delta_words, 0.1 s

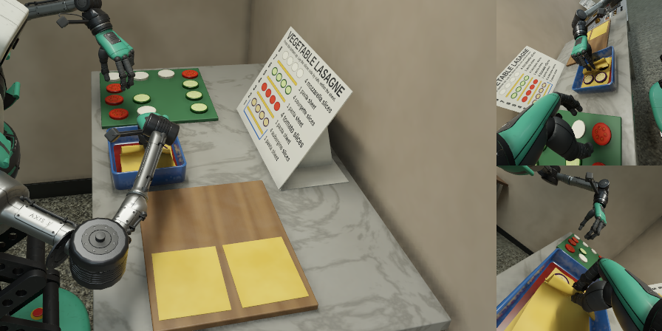R -215 715 1087, -10 93 34, -28 -36 89, 0, tips 14 36 125, 25 45 124, 6 49 126, -10 43 56, -22 42 50. L -333 648 1307, 1 100 -1, -79 1 61, 61, tips 15 -8 124, 24 -85 125, 6 -85 125, -10 -40 66, -21 -40 59. Base. Camera 771, 4 57 82, 100 -6 0

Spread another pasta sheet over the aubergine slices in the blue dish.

R left 2 down 4 away 6 tipaway 2 tipleft 1t505533485i494491495m498485491r500500500l501500501 L right 0 open 1t500501500i500500500m500500500r500500500l499500499 B500500500
